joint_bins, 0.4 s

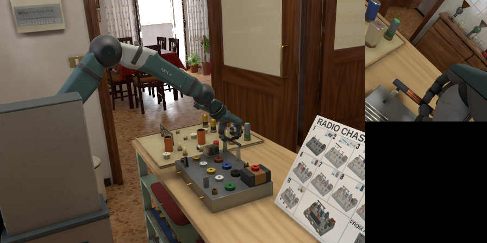R joints 92 35 91 17 -1, 55 -645 928, -1 1 -100, -2 -100 -1, 0, tips 17 34 106, 19 53 108, 6 45 63. Torso joints 582. Base. Camera -977 -51 1422, 88 -34 -32, -39 -92 -8

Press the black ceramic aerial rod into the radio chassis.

128 129 130 124 126 0 128 128 128 128 128 128 128 128 128 128 128 128 128
